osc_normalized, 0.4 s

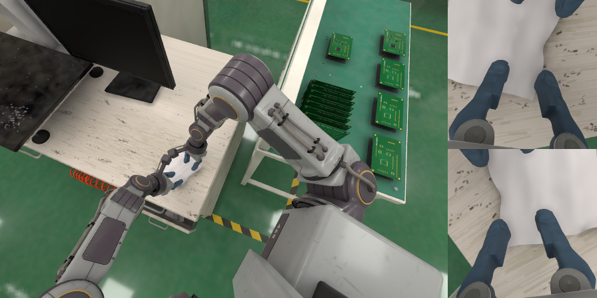R 400 -135 45, 7 46 -89, 99 -15 0, 26. L 412 -56 44, -7 -46 -88, -99 15 0, 26. Base. Camera 191 -46 681, 20 -30 -93, -83 -56 0

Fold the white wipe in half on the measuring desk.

[-0.061, 0.012, -0.007, -0.029, -0.207, 0.000, 0.51, -0.054, 0.000, -0.007, -0.036, -0.208, 0.000, 0.50, 0.000, 0.000, 0.000]
